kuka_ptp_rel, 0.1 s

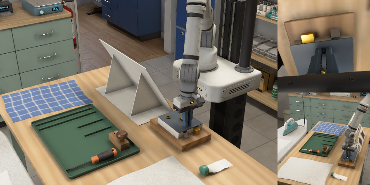R joints -42 32 123 0 25 136, 384 296 79, 1 1 -100, 100 -6 1, 8. Torso joints 609. Base. Camera 1240 1314 933, -46 -75 -47, -84 54 -2

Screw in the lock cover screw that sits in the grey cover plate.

PTP_REL {A1 0.02, A2 -0.01, A3 0.02, A4 0.12, A5 -0.03, A6 9.50}
GRIP(21.9)
